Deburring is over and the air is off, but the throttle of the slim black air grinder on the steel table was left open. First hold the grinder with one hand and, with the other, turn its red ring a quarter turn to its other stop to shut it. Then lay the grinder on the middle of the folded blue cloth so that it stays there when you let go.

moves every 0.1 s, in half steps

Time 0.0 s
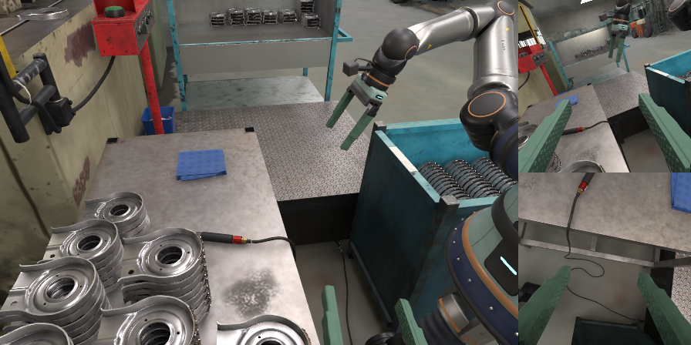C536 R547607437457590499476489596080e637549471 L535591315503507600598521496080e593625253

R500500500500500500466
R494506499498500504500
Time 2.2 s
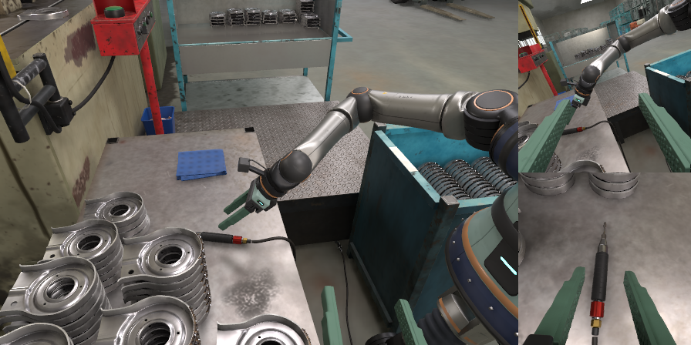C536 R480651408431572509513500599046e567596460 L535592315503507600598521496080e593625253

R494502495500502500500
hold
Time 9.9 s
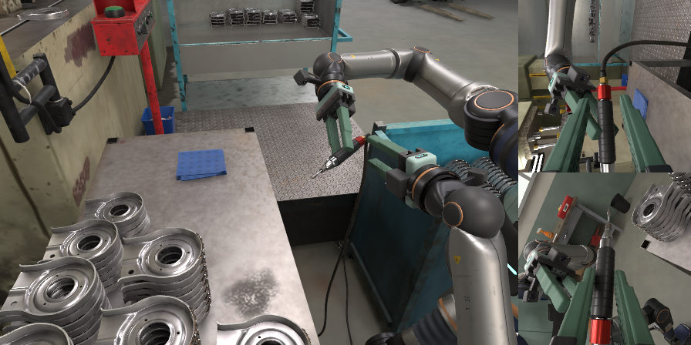C536 R541591390503536407456584531022e603577480 L554588392473521594516597483036e579627287

hold
L498502510
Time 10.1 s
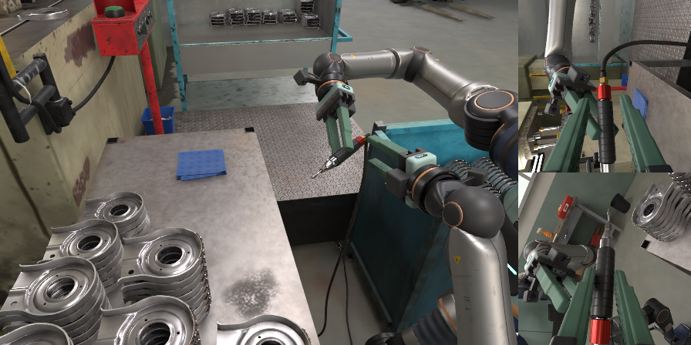C536 R541591390503536407456584531022e603577480 L554588392473521594517597483036e579627287

L495504520499500502500
L493504534
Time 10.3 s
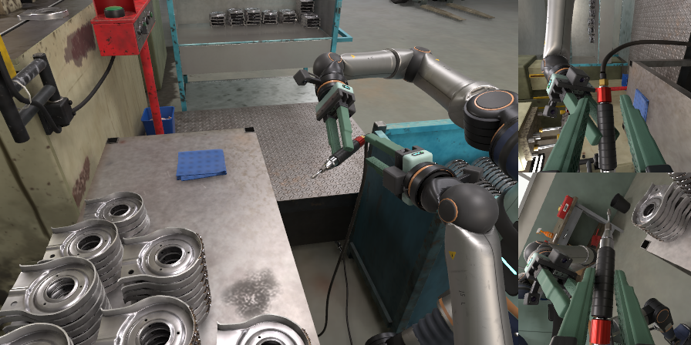C536 R541591390503536407456584531022e603577480 L554589395473521594516597483036e579626288

L488506543497500501500
L488508543
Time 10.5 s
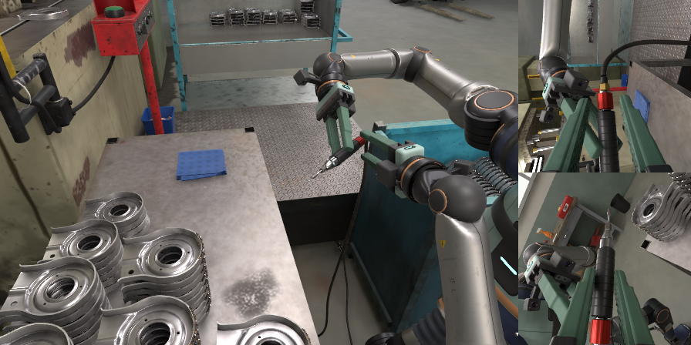C536 R541591390503536407456584531022e603577480 L552590400473522594515597481036e578625292

L490508535
L493506525
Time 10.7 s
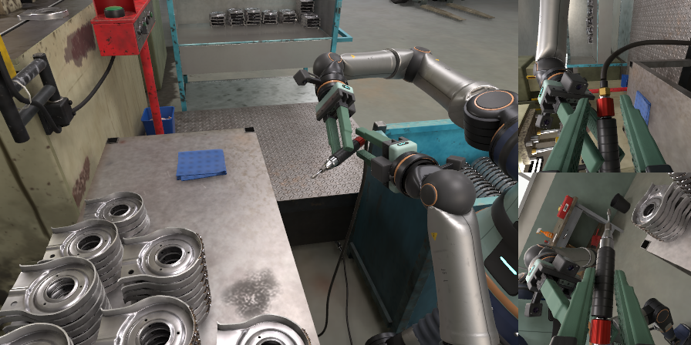C536 R541591390503536407456584531022e603577480 L551590403473522594516597481036e578625295

L497504516
L499500506
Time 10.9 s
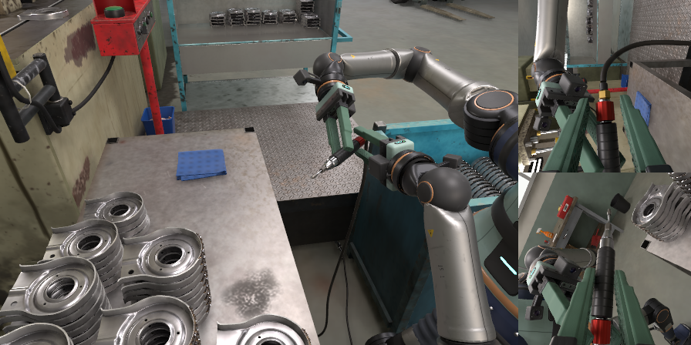C536 R541591390503536407456584531022e603577480 L551591405473522594515597481036e578625297

hold
L500500500500500500464
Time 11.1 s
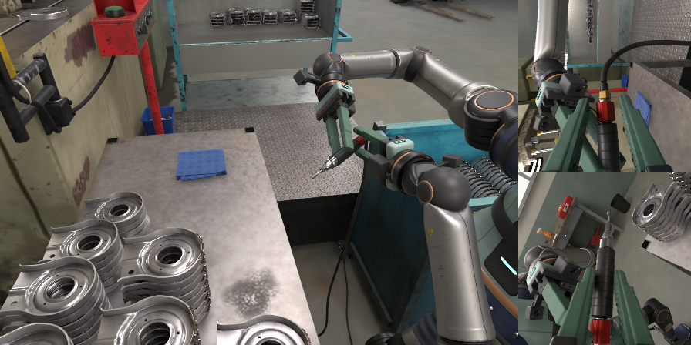C536 R541591390503536407456584531022e603577480 L551591405473522594516597482035e578625297

L500500500
hold
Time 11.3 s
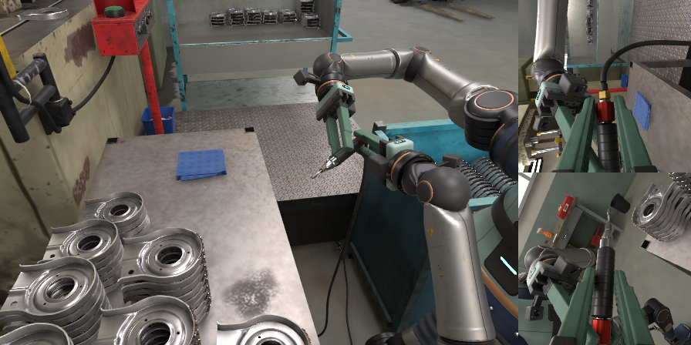C536 R541591390503536407456584531022e603577480 L551591405473522594516597481021e578625297

hold
hold
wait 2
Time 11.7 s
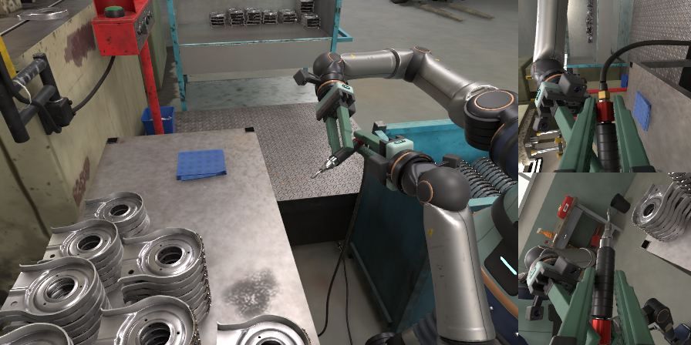C536 R541591390503536407456584531022e603577480 L551591405473522594516597481020e578625297

R500500500499500497500 L500498500505502504500
R500500500497500496500 L500498500508502511500
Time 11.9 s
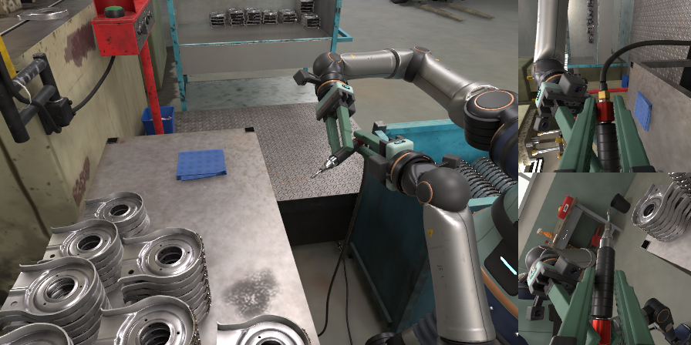C536 R541591390503536407457585531022e603577480 L551591405473521594514597483020e578625296

R503500499495498496500 L500498500514500518500
R503500499494498493500 L500498500518500522500
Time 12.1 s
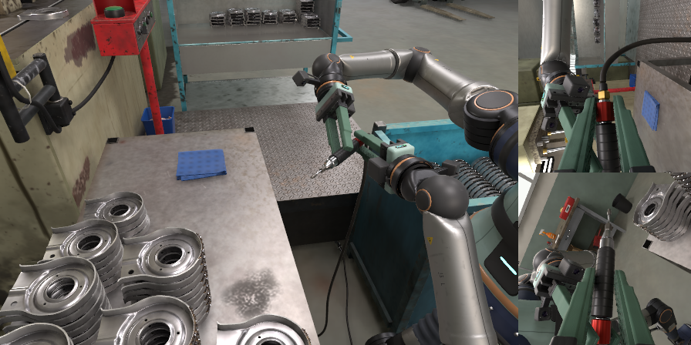C536 R541591390504535406458586530022e603577480 L551591405472515595508599487020e580628295

R500500500494500493500 L498498499521502525500
R500498500493500492500 L498498499524502529500
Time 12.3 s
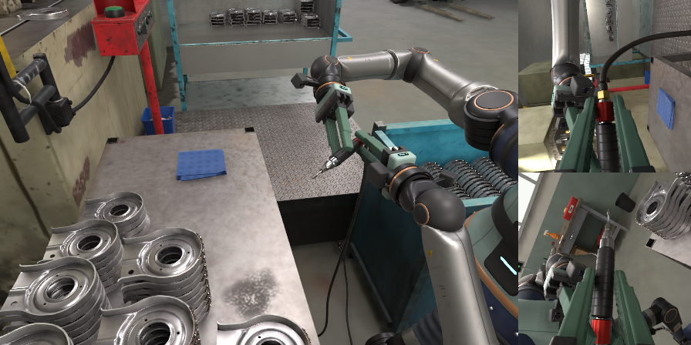C536 R541591390505533406460587528022e603578480 L551590405472504596498600495020e583631293

R502498501493500492500 L501498498524502529500
R502500501493500492500 L500498500524502529500
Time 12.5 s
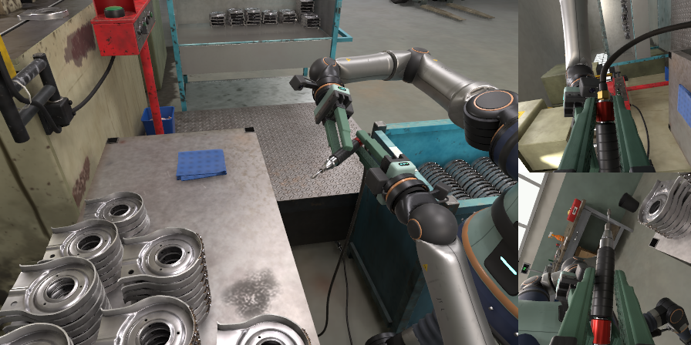C536 R541591390506530405463589526022e603578480 L551590405473492596487599504020e585633290

R500498500493500492500 L500498500524502529500
R500498500493498492500 L500498500524502529500
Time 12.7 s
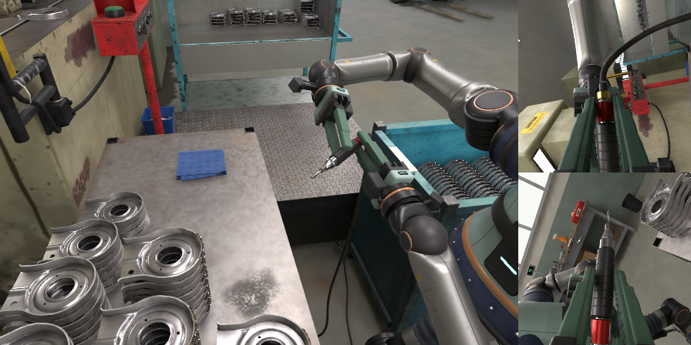C536 R541591390506528404466591524022e602578480 L551590405475480595475596514020e585633287

R500498500493498492500 L500498500525502527500
R500498500494500490500 L500500500525502527500
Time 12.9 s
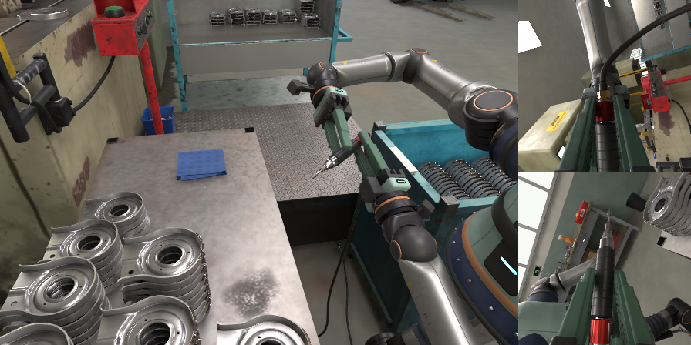C536 R541591390508525404468592522022e602578480 L551590405479469593465591522020e583630284

R500498500493500492500 L501500498524502529500
R500496500493500492500 L501500498522502528500
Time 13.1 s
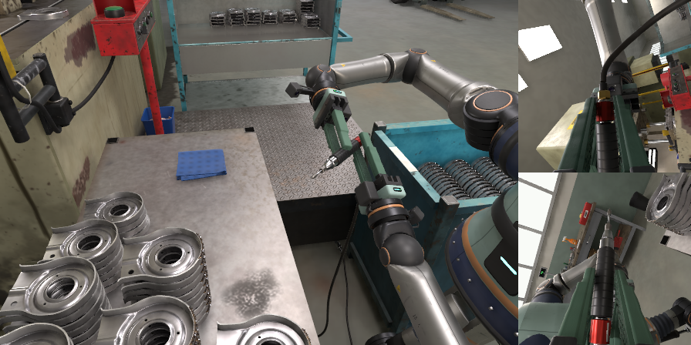C536 R541591390508522403471594519022e602578479 L551590405484458589455584531020e579626283

R500496500494500490500 L501498498523502526500
R500496500494500490500 L500500500523502526500
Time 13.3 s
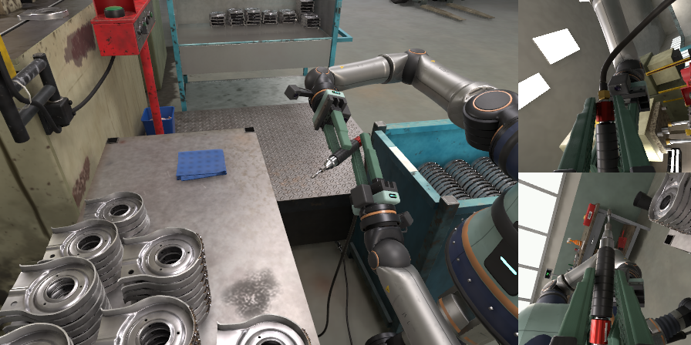C536 R541591390509520402474595517022e601579479 L551589404489449585447575539020e577623285

R500496500493500492500 L500500500524502529500
R500498500493500492500 L500502500522502528500
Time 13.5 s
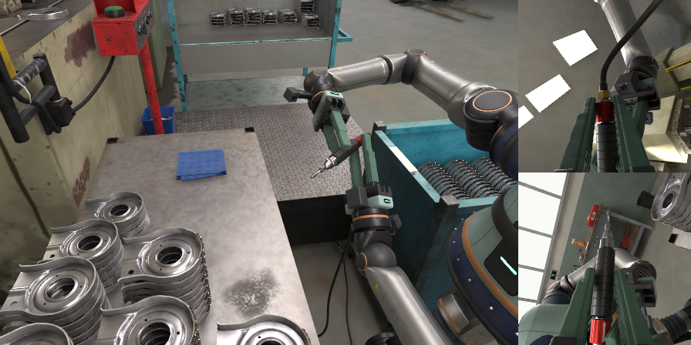C536 R541591390510517402477596515022e601579479 L551589404497440580439565546020e575622289

R500498500493500492500 L500502500521502525500
R500498500494500493500 L500502500520502523500
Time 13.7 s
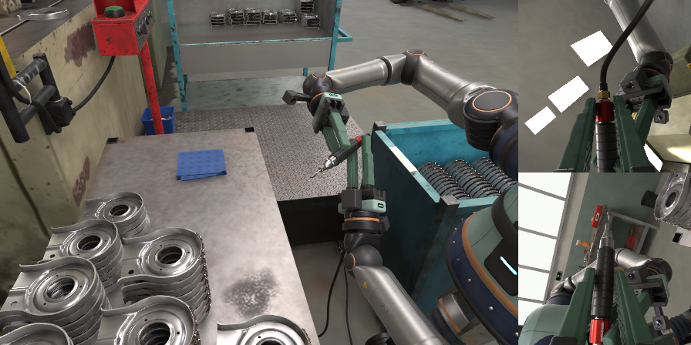C536 R541591390510514402479597512022e601579479 L551589404504434575433554551020e575621293

R502496501496500494500 L500502500516500517500
R503496499496498494500 L500502500510500511500
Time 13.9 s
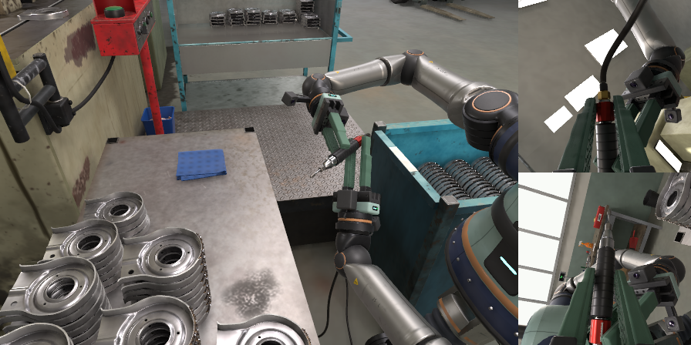C536 R541591390510513401481598511022e601579479 L552589404509430571430546555020e575621298

hold
L498502499
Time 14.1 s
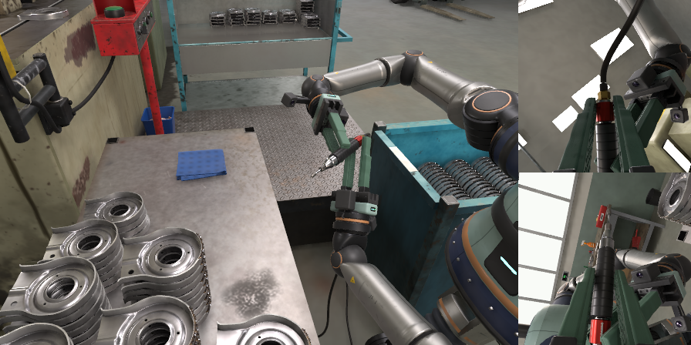C536 R541591390511512401482598510022e600579479 L552589404511429569429543556019e575620299

L500502500500500500500
hold
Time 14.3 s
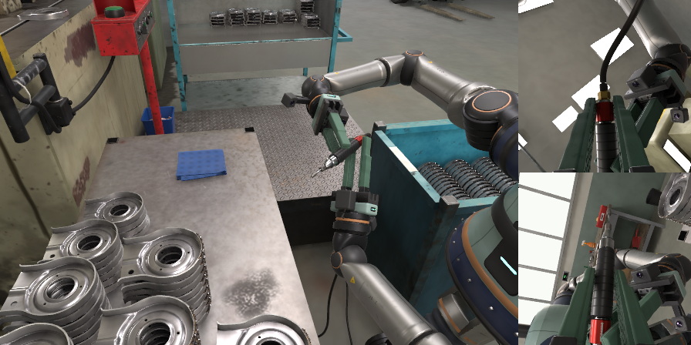C536 R541591390511512401482598510022e600579479 L552589404511429569429542556019e575620299

hold
L497502501499500497515
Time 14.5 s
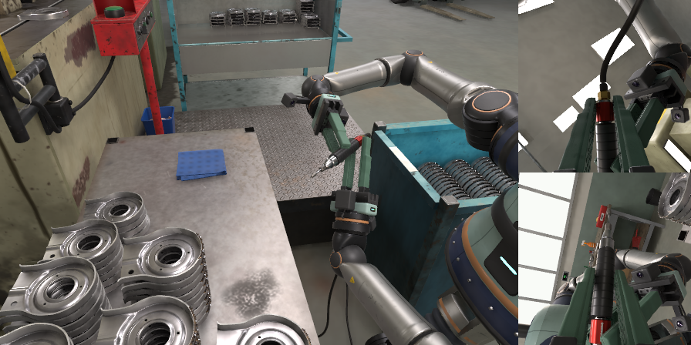C536 R541591390511512401482598510022e600579479 L552589404512429569428542556019e575620299

L497502501499500497510
hold
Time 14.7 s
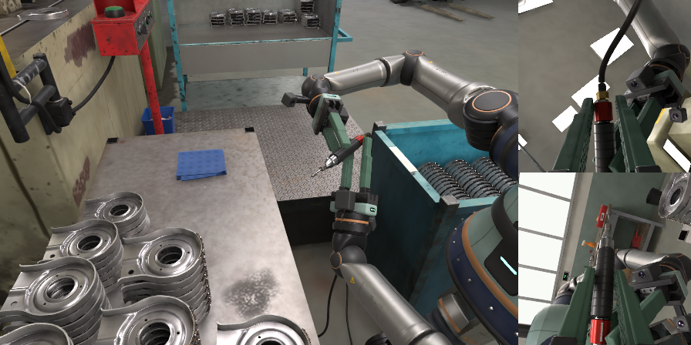C536 R542590390511512401482598510022e600579479 L551589404511429569429543555029e575621299

L502498501
L501498498
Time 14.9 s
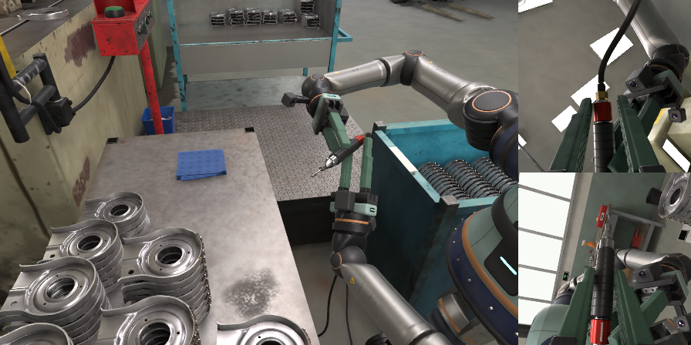C536 R542590390511512401482598510022e600579479 L551589404511429569429543556029e575621299

L500506491
R497502501 L499514484
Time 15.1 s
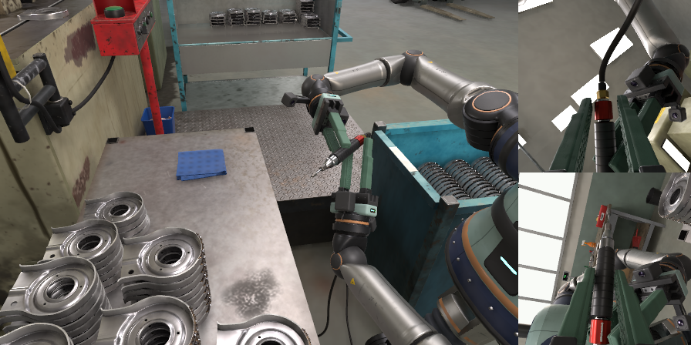C536 R542590390511512401482598510022e600579479 L551590403511429569429543555029e575621299

R491504509504504500500 L498522471
R482508520510508502500 L499522455500500500521
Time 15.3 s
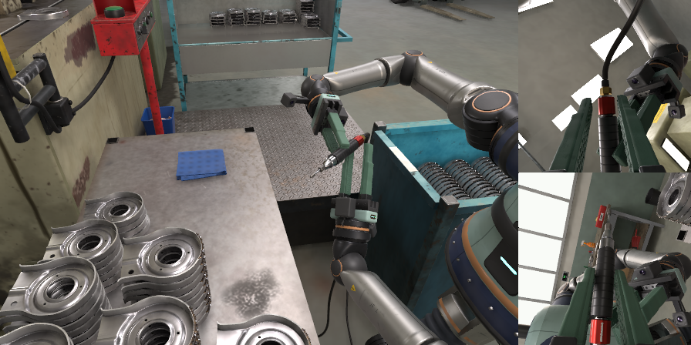C536 R541591391510513401483598511022e601579479 L551592400511429569429543555029e576622296

R465512537515514505500 L505508443
R450518549522520506500 L512490437
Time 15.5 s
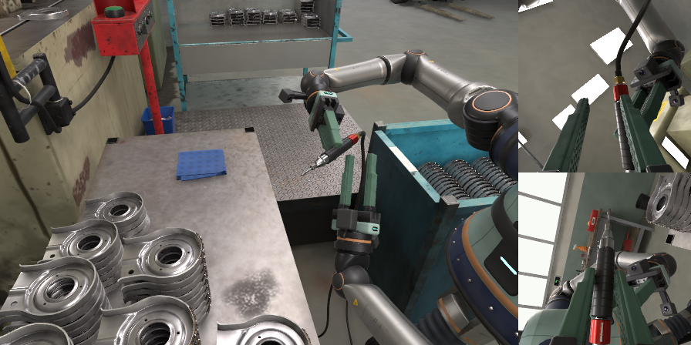C536 R537592394505519402481597517022e601579479 L552593394511429569429543555041e576623290

R441522559526522506500 L515476434
R440522562526524506500 L518468433
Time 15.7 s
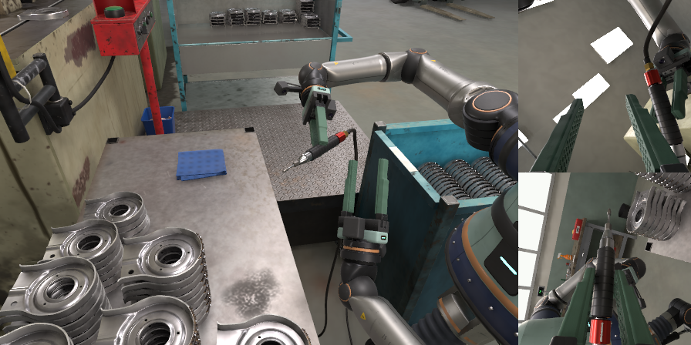C536 R531595401497528404481594528022e602578480 L553591387510429569429543555050e577623282

R436524565528524507500 L517468435
R437524568528524507500 L517470441
